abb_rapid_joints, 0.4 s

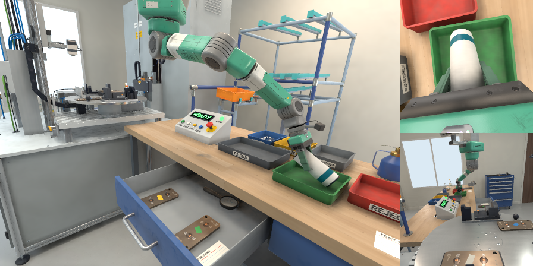R joints 136 86 -127 65 69 -44 -103, -260 -632 227, -30 -36 -88, -78 63 1, 60. Torso joints 226. Camera -968 -269 528, 96 8 -28, 10 -99 5
MoveAbsJ [136.5,86.2,-126.9,64.9,69.5,-43.6,-102.8], vmax, fine, tool0;
g_MoveTo 59.6;
Set_torso [226.2];

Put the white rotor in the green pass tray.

MoveAbsJ [136.5,85.6,-128.6,67.0,62.6,-42.8,-95.3], vmax, fine, tool0;
g_MoveTo 49.5;
